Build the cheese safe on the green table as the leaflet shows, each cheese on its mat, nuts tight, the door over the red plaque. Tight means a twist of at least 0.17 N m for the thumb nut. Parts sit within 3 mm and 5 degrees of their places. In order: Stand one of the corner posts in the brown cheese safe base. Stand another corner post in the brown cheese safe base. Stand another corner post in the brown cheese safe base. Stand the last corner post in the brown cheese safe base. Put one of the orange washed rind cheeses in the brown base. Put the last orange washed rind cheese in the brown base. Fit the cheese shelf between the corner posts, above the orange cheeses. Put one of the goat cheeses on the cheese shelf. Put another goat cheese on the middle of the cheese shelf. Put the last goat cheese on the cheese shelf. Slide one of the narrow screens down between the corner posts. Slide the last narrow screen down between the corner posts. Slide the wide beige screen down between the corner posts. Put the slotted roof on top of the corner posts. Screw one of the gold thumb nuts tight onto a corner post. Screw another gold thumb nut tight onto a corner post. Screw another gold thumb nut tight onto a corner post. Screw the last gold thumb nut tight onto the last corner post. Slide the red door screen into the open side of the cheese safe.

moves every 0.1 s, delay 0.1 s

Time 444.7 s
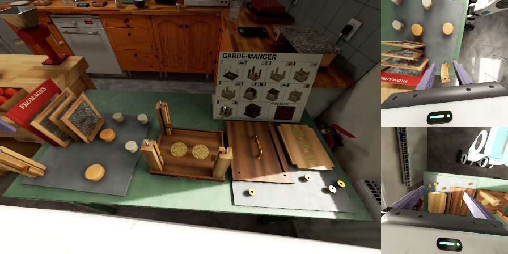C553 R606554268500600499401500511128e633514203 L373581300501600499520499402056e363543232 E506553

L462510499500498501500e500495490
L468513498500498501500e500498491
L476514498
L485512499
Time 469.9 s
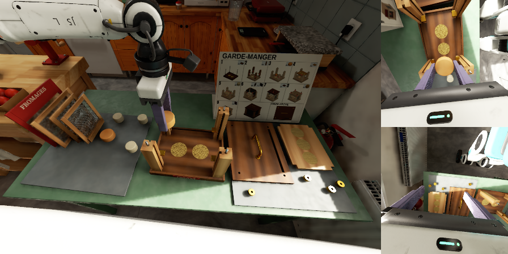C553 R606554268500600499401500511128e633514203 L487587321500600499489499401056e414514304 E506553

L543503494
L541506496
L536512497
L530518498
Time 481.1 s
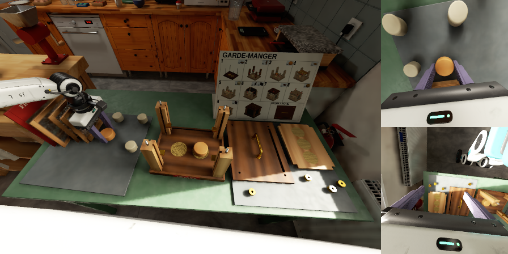C553 R606553268500600499401500511128e633513203 L410632339500600500489500401057e377536278 E506553

hold
L500496500
L500492500
L500485500e498492498
L500478500
L503471499
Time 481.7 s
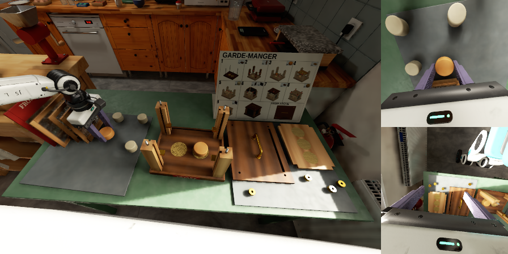C553 R606554268500600499401500511128e633514203 L410628339500600500489500401057e376534277 E506553

L507467497
L515464495
L523465492
L530469490
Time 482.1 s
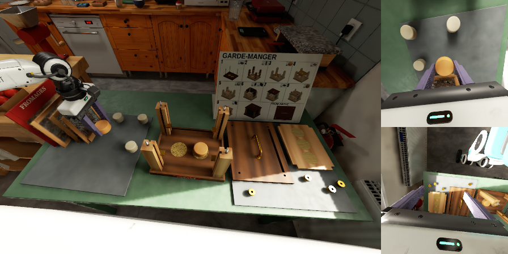C553 R606554268500600499401500511128e633514203 L415613338500600500489500401057e375530276 E506553

L534473489
L535475490e508488510
L535475490e510486512
L537476489
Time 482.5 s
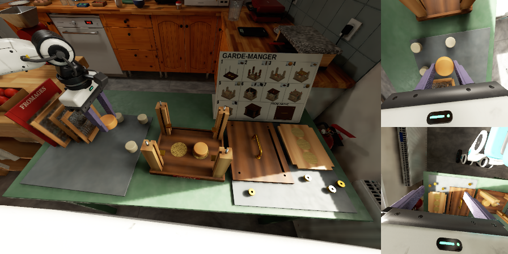C553 R606554268500600499401500511128e633514203 L429601333500600500489500401057e378525279 E506553

L538477489
L539480489
L540482490
L541486491e522487519
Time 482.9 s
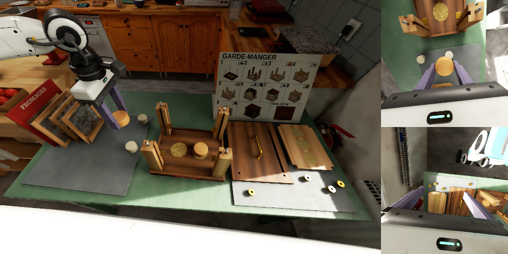C553 R606554268500600499401500511128e633514203 L446592328499600500489500401057e385521287 E506553

L543489491e525487520
L543493493e528490520
L543495494e530492520
L543499494e532494520
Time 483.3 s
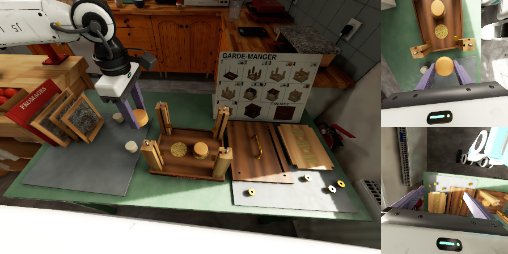C553 R606554268500600499401500511128e633514203 L465587324499600500489500401057e398515296 E506553

L543503495e533496519
L540510496e532501517
L534515498e529505515
L525522499e522508512
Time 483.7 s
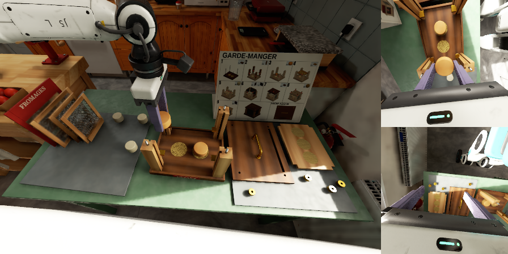C553 R606554268500600499401500511128e633514203 L483590322499600499489499401057e412515303 E506553

L517526499
L510529498
L505528499
L502528500
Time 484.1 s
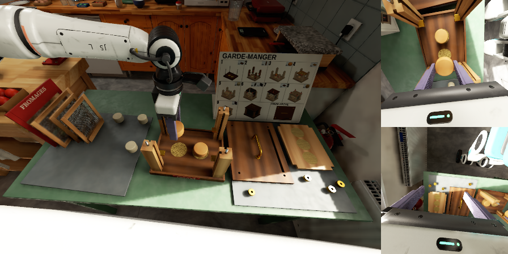C553 R606554268500600499401500511128e633514203 L490602321499600499489499401057e417521306 E506553

L500527500
L499527500
L499527500
L500526500
